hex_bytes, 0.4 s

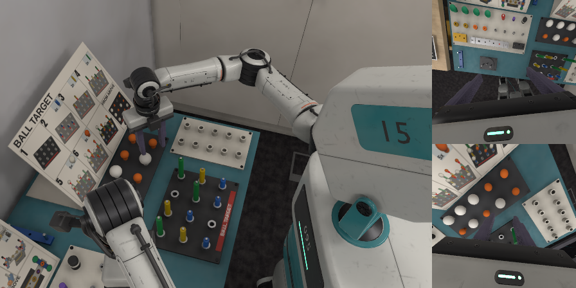R -132 978 723, 1 100 -1, 86 0 51, 52. L -105 733 251, 0 100 0, -4 0 100, 128. Camera 1949, 5 80 60, 100 -6 0

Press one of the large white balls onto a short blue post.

9287459D0800800800985800800800800800800000
